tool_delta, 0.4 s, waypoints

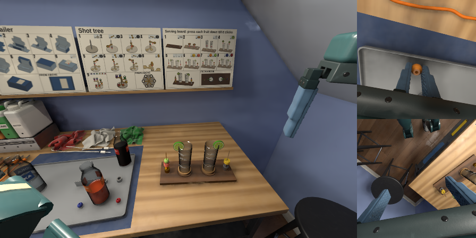R 225 107 143, 0 100 0, -90 0 44, 110. L -650 484 270, 0 100 0, -13 0 99, 20. Base. Head 26 29. Camera 513, 0 48 88, 100 0 0

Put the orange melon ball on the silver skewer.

R500500500 L485503343500500500490 B500500500
